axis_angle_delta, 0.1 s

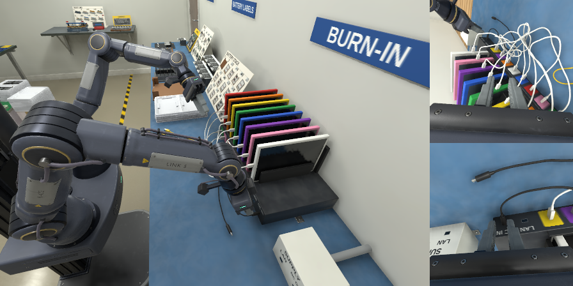R 617 -287 77, 37 -4 -93, 12 99 0, 19. L 560 73 213, 30 -73 -62, -24 57 -79, 24. Base. Camera 432 -585 607, 20 74 -64, 97 -24 1

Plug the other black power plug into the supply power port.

right position: -0.9 0.1 0.4; rotation: -0.03 -0.02 -1.00 7.5
left position: 0.0 0.0 0.0
base: 0.0 0.0 0.0
